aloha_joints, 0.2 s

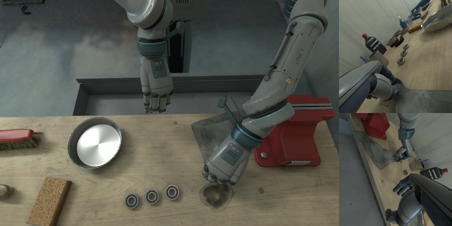R joints 140 24 54 104 81 69 -157, 538 -42 983, 0 -31 -95, 90 41 -13, 48, tips 15 16 122, 21 79 123, 4 79 123, -12 80 120, -28 82 106. L joints 105 33 67 66 -52 -43 -2, 724 106 921, 13 -10 -99, -78 60 -17, 0, tips 17 -48 120, 16 -62 122, 7 -34 71, -8 -29 64, -17 -31 56. Torso joints 715. Camera 804 21 1438, -43 -5 -90, -3 100 -4
[1.840, 0.575, 1.178, 1.157, -0.906, -0.746, -0.034, 0.00, 0.017, -0.048, 0.120, 0.016, -0.062, 0.122, 0.007, -0.034, 0.071, -0.008, -0.029, 0.064, -0.017, -0.031, 0.056, 2.441, 0.427, 0.935, 1.822, 1.409, 1.196, -2.748, 0.51, 0.015, 0.016, 0.122, 0.021, 0.079, 0.123, 0.004, 0.079, 0.123, -0.012, 0.080, 0.120, -0.028, 0.082, 0.106, 0.715]

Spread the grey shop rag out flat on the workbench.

[1.796, 0.576, 1.234, 1.105, -0.822, -0.799, -0.100, 0.00, 0.019, -0.067, 0.109, 0.020, -0.043, 0.116, 0.007, -0.033, 0.070, -0.009, -0.029, 0.063, -0.017, -0.031, 0.057, 2.387, 0.375, 0.959, 1.762, 1.418, 1.168, -2.771, 0.52, 0.015, 0.016, 0.122, 0.021, 0.079, 0.123, 0.004, 0.079, 0.123, -0.012, 0.080, 0.120, -0.027, 0.082, 0.106, 0.715]
